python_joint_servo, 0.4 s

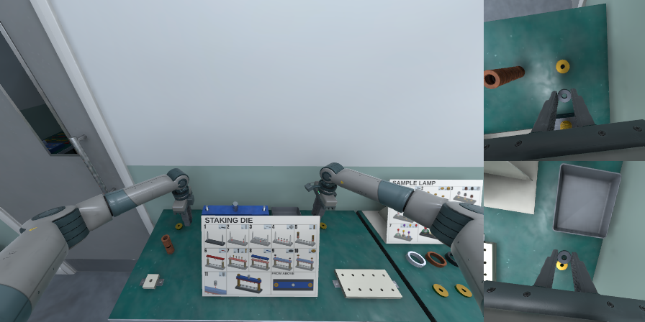R joints 69 46 -82 80 -103 81 -55, 670 -362 892, 0 0 -100, 100 -1 0, 29. L joints 65 36 -78 82 70 -84 -46, 669 253 867, 0 1 -100, 100 0 0, 29. Torso joints 808. Base. Camera 146 -2 1553, 84 -1 -55, -1 -100 0
right.servo_j([1.210, 0.800, -1.427, 1.405, -1.801, 1.406, -0.960])
right.gripper.move(0.029)
left.servo_j([1.135, 0.626, -1.364, 1.423, 1.224, -1.465, -0.796])
left.gripper.move(0.029)
torso.move(0.808)
base.move(0.000, 0.000, 0.000)

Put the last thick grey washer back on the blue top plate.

right.servo_j([1.334, 0.829, -1.387, 1.481, -1.733, 1.561, -0.931])
right.gripper.move(0.025)
left.servo_j([1.207, 0.655, -1.322, 1.495, 1.283, -1.565, -0.771])
left.gripper.move(0.025)
